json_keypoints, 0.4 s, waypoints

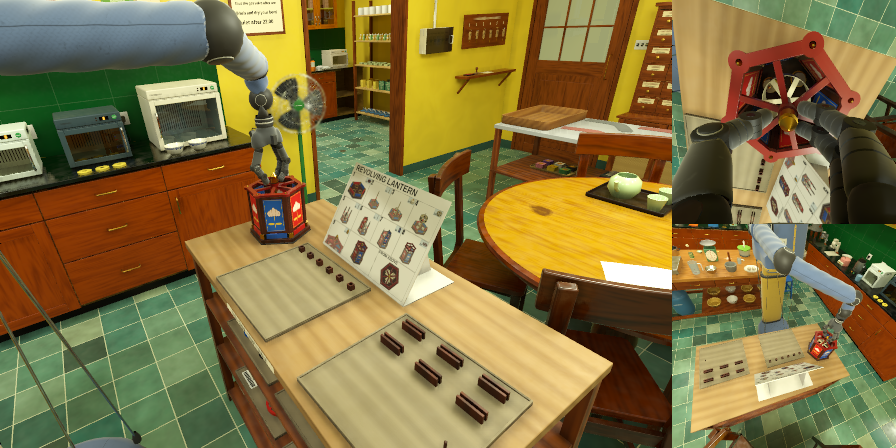R 892 91 216, 0 -1 -100, 99 14 0, 31, tips 0 -27 176, 15 26 178, -15 26 178. Base. Camera 307 -1088 679, 52 72 -45, 80 -60 -5
{"arm": {"points": [891.2, 92.7, 335.7, 866.5, 87.7, 215.6, 916.9, 94.6, 215.7], "thumb": [0.0, -26.9, 176.5], "index": [15.2, 26.5, 177.7], "middle": [-15.2, 26.4, 178.0]}, "base": [0.0, 0.0, 0.000]}

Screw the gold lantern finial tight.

{"arm": {"points": [894.9, 87.3, 335.0, 879.9, 64.6, 215.3, 909.7, 106.1, 214.6], "thumb": [0.0, -27.2, 176.5], "index": [15.2, 26.0, 177.7], "middle": [-15.2, 26.2, 178.0]}}
